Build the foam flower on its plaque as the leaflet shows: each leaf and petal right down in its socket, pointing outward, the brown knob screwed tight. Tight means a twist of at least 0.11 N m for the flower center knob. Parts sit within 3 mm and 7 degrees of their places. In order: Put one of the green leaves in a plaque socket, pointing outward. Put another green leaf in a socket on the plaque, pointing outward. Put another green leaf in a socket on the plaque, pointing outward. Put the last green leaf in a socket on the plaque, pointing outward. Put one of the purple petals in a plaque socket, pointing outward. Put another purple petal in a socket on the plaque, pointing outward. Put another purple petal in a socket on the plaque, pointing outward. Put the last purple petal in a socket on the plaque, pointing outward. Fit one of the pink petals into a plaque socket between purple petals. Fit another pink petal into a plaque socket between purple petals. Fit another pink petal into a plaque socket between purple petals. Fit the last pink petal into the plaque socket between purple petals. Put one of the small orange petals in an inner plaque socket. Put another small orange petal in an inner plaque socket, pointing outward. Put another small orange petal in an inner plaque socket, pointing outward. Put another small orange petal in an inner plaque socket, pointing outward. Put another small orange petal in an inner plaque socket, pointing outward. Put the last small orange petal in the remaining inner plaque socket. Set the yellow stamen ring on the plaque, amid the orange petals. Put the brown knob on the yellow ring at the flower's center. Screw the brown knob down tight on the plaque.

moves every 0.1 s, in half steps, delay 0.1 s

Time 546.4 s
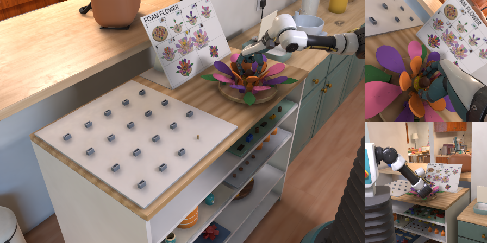C537 R560676566501600501406501534041t515519624i524575625m506574625r490540566l479539560e663640559

R500494498498410502500
R500496498498414500500
R500496500498416500500
R500496500498416500500
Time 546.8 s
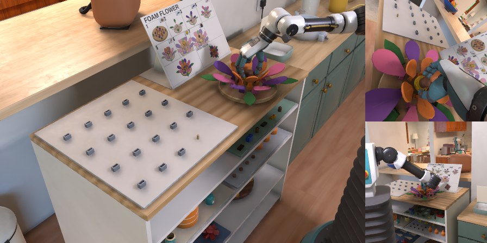C537 R560676566501600501404501471041t515519624i524575625m506574625r490540566l479539560e663626572

R498494500498414500500
R498494498498410500500
R498496496498402500500
R500498496500398500500
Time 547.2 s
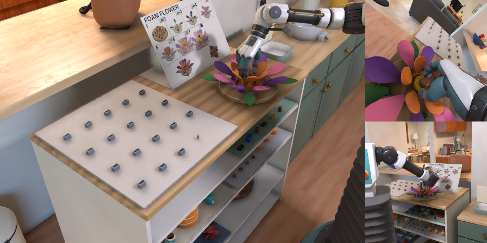C537 R560676566500600501437501422041t515519624i524575625m506574625r490540566l479539560e650626569

R500496494498424500500
hold
R504496498500492500500
hold
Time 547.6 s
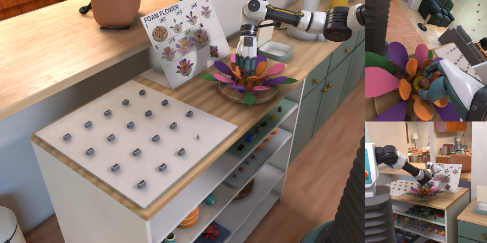C537 R560676566500600499483499402041t515519624i524575625m506574625r490540566l479539560e634626560

R504496498502500500500
hold
hold
hold
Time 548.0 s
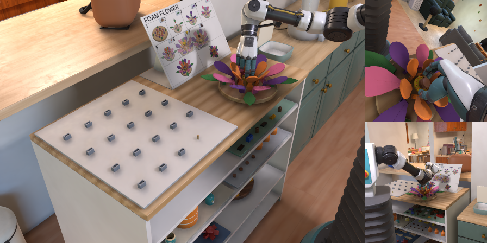C537 R560676566500600500483500401041t515519624i524575625m506574625r490540566l479539560e634626560

R502492498
R502488498t500505500i500495500m500495500
hold
Rt500505500i500495500m500495500
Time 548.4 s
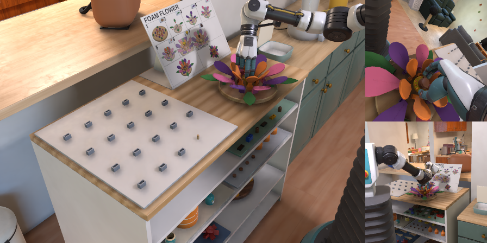C537 R560676566500600500483500401039t515520624i524574625m506573625r490540566l479539560e634626560

Rt500504500i500495500m500495500
Rt500499500i500495500m500495500
Ri500495500m500495500
Ri500495500m500495500
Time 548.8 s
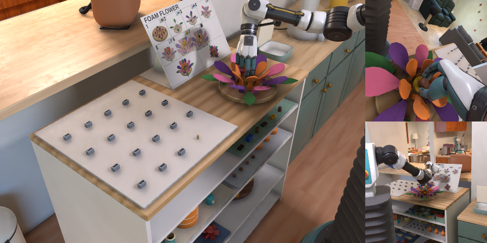C537 R560675566500600500483500401029t515523625i524567625m506566625r490540566l479539560e634626560

R502496498i500495500m500499500
R502496500500506500500i500497500
R502496502500542500500t500509498i499496499m500496498r500500499l500500499
R504496502502582500500t501517497i498493498m500492497r500500497l500500497
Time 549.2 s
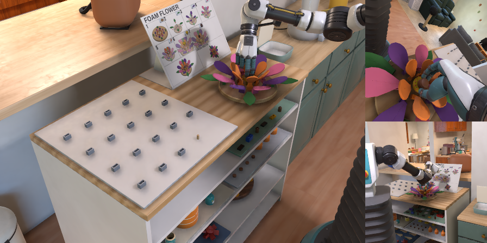C537 R560675566500600500482500402028t515522625i524564626m506565626r490540566l479539560e634626560

R506496500500598500500t501518496i498491497m500491497l501500497
R506496499500596500500t501518495i498489496m499489496r500500497
R504498498500592500500t502519495i498488496m499488495r500500497l501501497
R502496496500586502500
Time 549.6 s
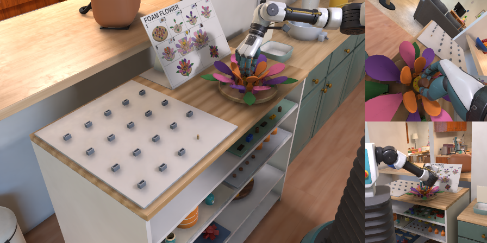C537 R560675566501600500430501428024t515526624i524564626m506565626r490540563l479539557e653625571

R502496496500584502500r500500497l500500498
R502496496500584502500m500488495r500500497l500500498
R502496496500588502500
R502496496500592500500
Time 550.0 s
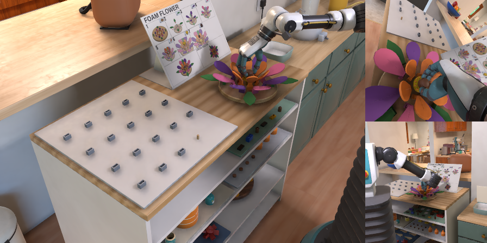C537 R560675566501600500404501471023t514526624i524564626m506564625r490540560l479540554e663626572

R502496496502598500500r499501498l500501498
R502496496502610500500
R502496498502616500500
R502496498500618500500t503519494r500502499l500501499
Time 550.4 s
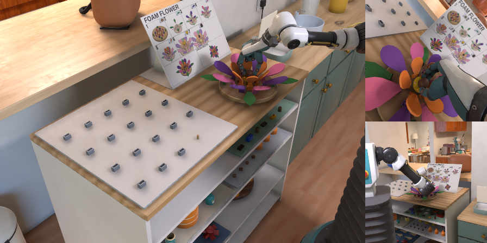C537 R560675567500600500410500544023t515526624i524564626m506564625r490541557l479541552e662642558

R502498496500620498500
R502498496502620498500
R502496494502616498500
R502496494502612498500t502515496i498491497m499490496
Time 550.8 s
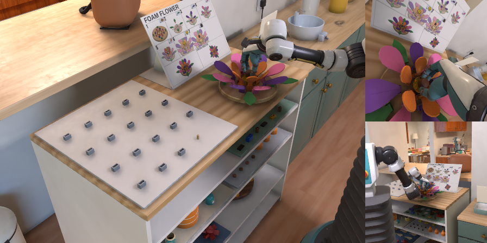C537 R560675567500600499470501595023t515526624i524563625m506564625r490542556l478542551e645650535

R502496494500578498500t500506499i499497499m500496499
Rt500499500i500501500m500501500
R502496496500508500500t500497500i500503500m501503500
R502496496t500495500i500504500m500504500
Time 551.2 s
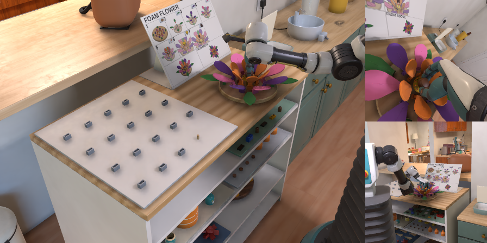C537 R560675567500600500523500597025t515525624i524565626m506565626r490542556l478542551e632646527

Rt500491500i500511499m500510499r500498503l500499501
Rt500495500i500510499r500498506l501498505
Rt500498500i500506500m500505500r500499505l500499504
R502496498500496500500i499500500r500500503l500499503
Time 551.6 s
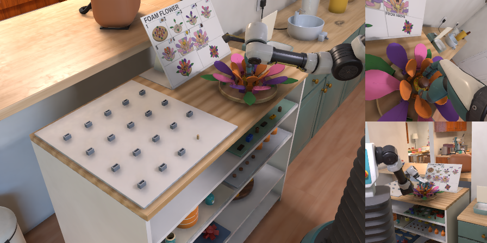C537 R560675566500600500523500597039t515519624i524572625m506573625r490541558l478541552e631646527

R502496498500460500500r500500502l500500502
R502498498500418500500i500499500r500500502
R504498500500390500500r500500502l501500502
R504496498500384502500r500500502
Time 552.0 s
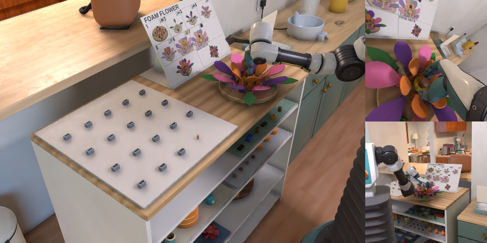C537 R560675566500600500506500600042t515518624i523575625m506575625r490540562l478540556e638649529

R502494498500384502500r500500502l500500502
R500494496500382502500r500500502l500500502
R500494496500382500500
R500496496500384500500
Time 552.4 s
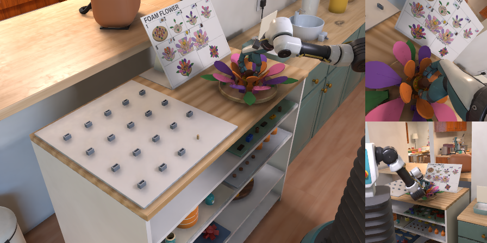C537 R560675567500600500427500568042t515518624i524575625m506575625r490540565l478539559e656647548

R500496498498394502500
R500496498496404502500
R500496498498410502500
R500496498498414500500
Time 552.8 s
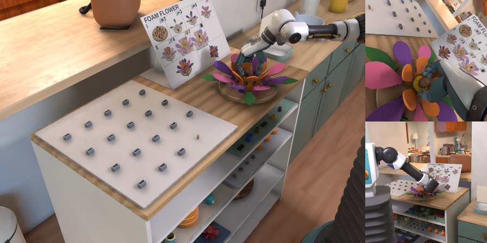C537 R560675566501600501400501500042t515518624i524575625m506575625r490541566l479539559e665631569

R500496500498416500500
R498494500498416500500
R498494500498412500500
R498496498498410500500
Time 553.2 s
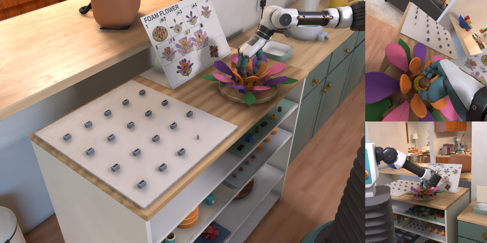C537 R560675566501600501417501445042t515518624i524575625m506575625r490541566l479539559e658624573

R500496498498402500500
R500496496500398500500
R500494494500424500500
hold
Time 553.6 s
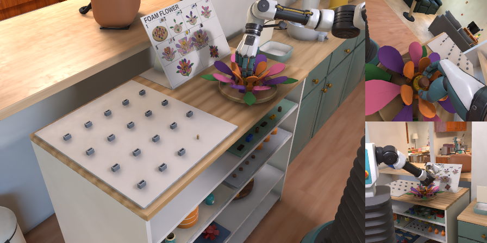C537 R560675567500600500468500405042t515518624i524575625m506575625r490541566l479539559e639627564

R504496498500492498500
Rt500503500i500497500m500496500
Rt500504500i500496500m500495500
Rt500504500i500496500m500495500
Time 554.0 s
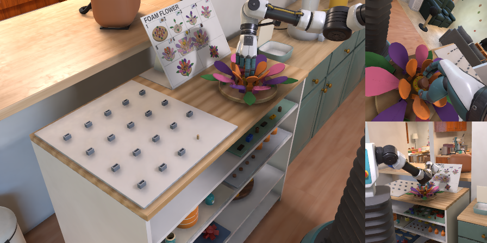C537 R560675566500600500483500401041t515519624i524574625m506574625r490541566l479539559e633626560

Rt500504500i500496500m500495500
Rt500503500i500496500m500495500
Rt500504500i500496500m500495500
Rt500501500i500496500m500495500
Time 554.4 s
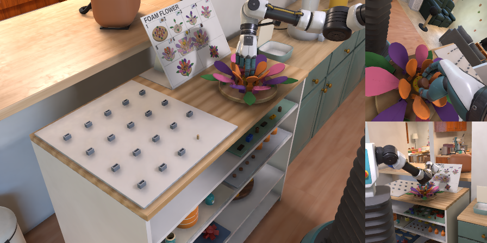C537 R560675566500600500483500401030t515523624i524569625m506568625r490541566l479539559e633626560

Rt500499500i500496500m500494500
R502496498500502500500i500495500m500500499
R502498500502534500500t500504500i500499500m500498499
R504498502502576500500t501513498i499497499m500495498r500500498l500500499
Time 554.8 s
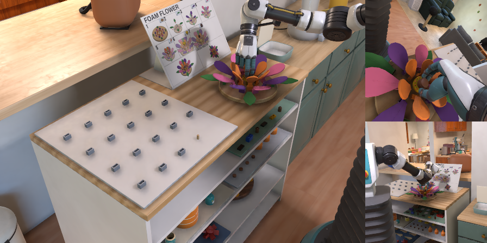C537 R560675566500600500483500401027t515522624i524565625m506564626r490541566l479539559e633626560

R506496500502598500500t501521495i498493498m499490497r500500497l501500497
R504496498500596502500t501521494i498490497m499488496
R502498496500592502500t502519494i498489497m499487495r500500497l501501497
R502498496500588502500r500500497
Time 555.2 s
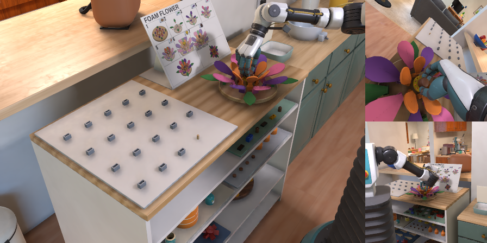C537 R560675566501600501433501426024t515527624i524566626m506565626r490540563l479539557e652626570

R502498496500584502500l500500498
R500496496500584502500r500500497l500500498
R500498496500586502500
R502498496500588500500r500501497l500501498
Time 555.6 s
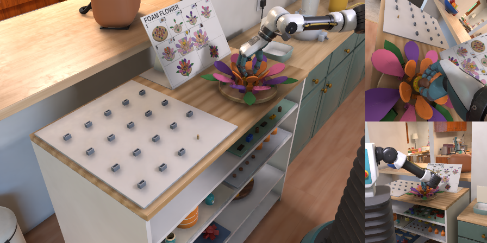C537 R560675566500600500401500483023t515526624i523565625m505564626r490540560l479540554e663626573

R502498496500598500500
R500498496500608500500
R500498496502616500500t501519494r499501498l500501498
R502498496502618500500
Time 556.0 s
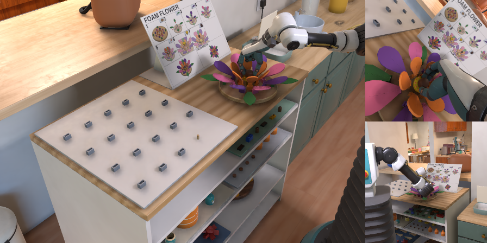C537 R560675567500600499413500549023t515526624i523565625m505564626r490541557l479541552e662641559

R500498496502618498500
R500498498500618498500
R500496496500618498500
R502496496500616498500t501518495i499492497m500490496r500501500
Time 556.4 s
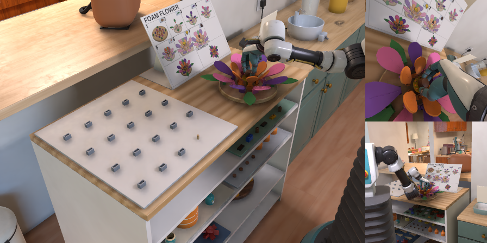C537 R560675567500600499475501597023t515526624i523564625m505564626r490542556l478542551e646650536

R502496494502586498500t500508498i500496499m500495498
R502496494502542498500t500499500i500501500m500501500r500499500
Rt500497500i500503500m500502500r500499500
R502496496500502500500t500495500i499504500m500504500
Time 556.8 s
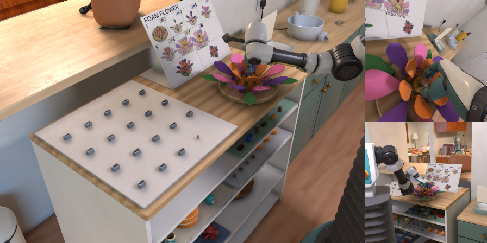C537 R560675567500600500522500597025t515526624i524565625m505566626r490542556l478542551e632646527

Rt500491500i499509500m500510499r500500503l500499501
Rt500495500i500509500m501510499r500499503l501498505
Ri500505500m501505500r500499507l500498504
R502496498500498500500l500500504
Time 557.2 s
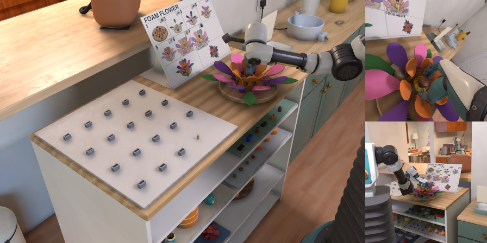C537 R560675566500600500523500597043t515518624i523575625m506576625r490541559l478540554e631646526

R502496500500468500500i500499500r500500503l500499504
R502496500500426500500r500500502l501499504
R504496500500396500500r500500502
R504496498500384502500r500500502
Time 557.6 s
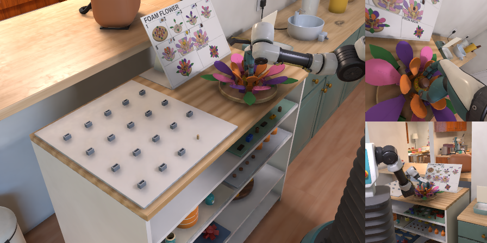C537 R560676567501600500501500600042t515518624i523575625m506575626r490540563l478539558e637648529

R502496498500382502500r500500502l500500501
R500496498500384502500
R500496496500384500500
R500496496498384500500
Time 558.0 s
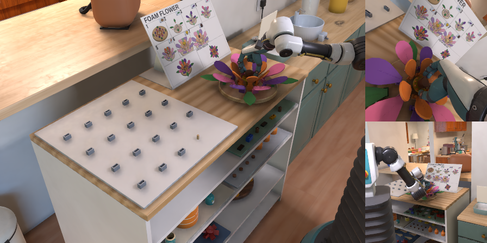C537 R560675567500600501422500563042t515518624i523575625m506575626r490540566l478539560e656648546

R500496496498390502500
R500496498498402502500
R500496498498410502500
R500496498498414500500
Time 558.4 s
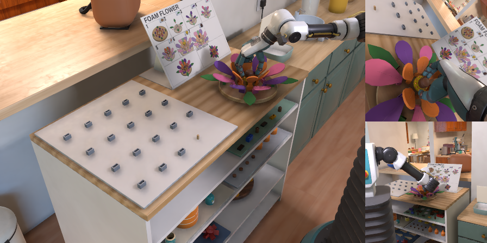C537 R560676566501600501400500503042t515518624i523575625m506575626r490540566l478539560e665632568

R500496500498416500500
R500494500498416500500
R498494500498414500500
R498494498498412500500
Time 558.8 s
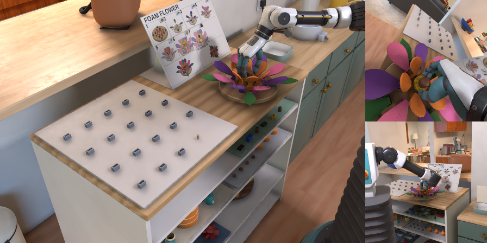C537 R560676567500600501419501441042t515518624i523575625m506575626r490540566l478539560e659624573

R498496498498406500500
R500496498500398500500
R500494494500418500500
R502494494498454498500
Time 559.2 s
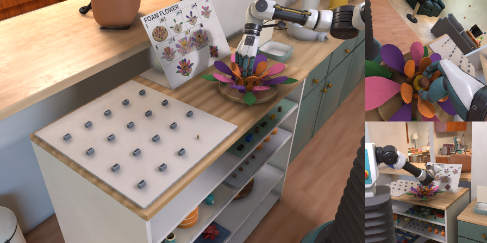C537 R560676567499600500464500407042t515518624i523575625m506575626r490540566l478539560e641627564

R504496498500486498500
hold
hold
hold
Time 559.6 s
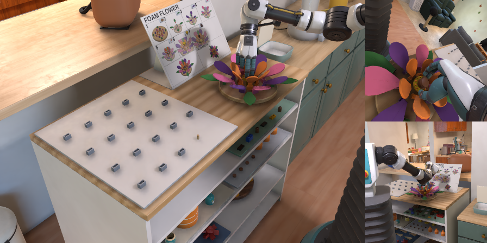C537 R560675566500600500484500401042t515518624i523575625m506575626r490540566l478539560e633626560

hold
hold
Ri500499500m500498500
Rt500504501i500495500m500494500
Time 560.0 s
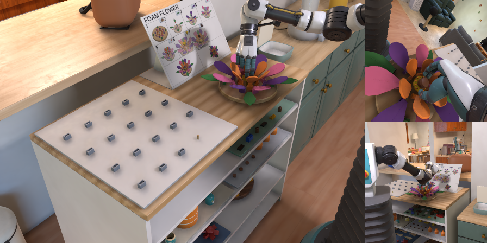C537 R560675566500600500483500401042t515518624i523575625m506575626r490540566l478539560e633626560

hold
Rt500504500i500495500m500494500
Rt500505500i500495500m500494500
Rt500505500i500495500m500494500
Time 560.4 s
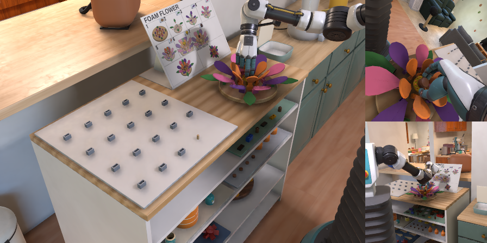C537 R560675566500600500483500401031t515522624i523569625m506568626r490540566l478539560e633626560

Rt500505500i500495500m500494500
Rt500501500i500499500m500498499
Rt501510498i500496499m500495498r500500499l501500499
Rt502518495i499492498m500492496r500500497l501500497
Rt502523493i499490497m499489495
R502496498500528500500t502521493r500500497l501500497
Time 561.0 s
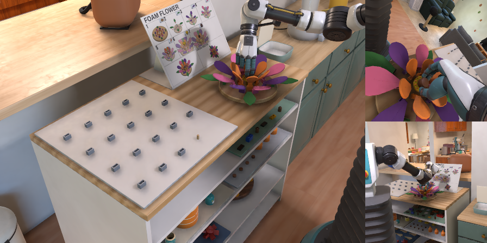C537 R560675566500600500483500401025t515526625i524566626m507565626r490540565l479539559e633626560

R502496498502568500500t501519495i499490497m499489496r500500497l501500497
R504496498502594500500t501516496i499491498m500490497
R504496498500596502500t500518495i498490497m500489496r500500497l500500498
R502496498500594502500t501522493i498489497m500487495r500500497l500500498
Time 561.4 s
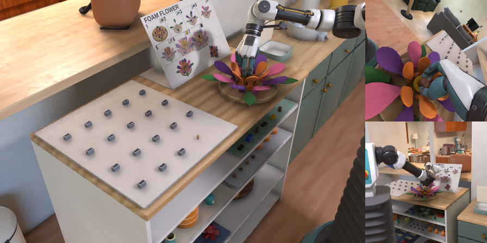C537 R560676566501600501449501414024t515527624i524565625m506565626r490540561l479539555e646627567

R502498498500588502500
R500498498500586502500r500501498l500501498
R500496498500584502500
R500496496500586500500
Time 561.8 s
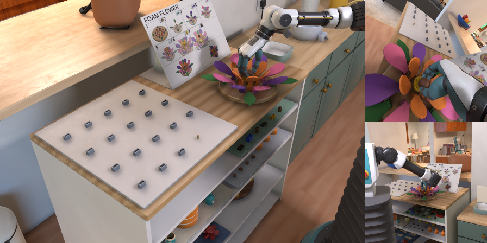C537 R560676566500600500412500453023t514527624i524564625m507565626r490540558l479539553e661625573

R500496496500588500500t503522494r499501499l500501499
R500498498500596500500
R500498498502606500500
R500498496502614500500t503522493r500501499l500501499
